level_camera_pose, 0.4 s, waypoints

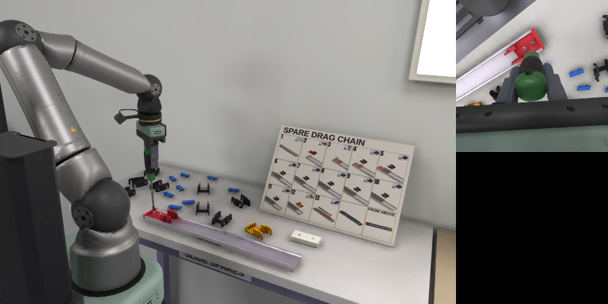R -221 411 1087, 0 100 -1, -54 1 84, 32. Base. Camera 603, 1 32 95, 100 -2 0
R445603522500600499446501584032 B500500500

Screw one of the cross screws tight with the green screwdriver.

R445603521501600500405501532022
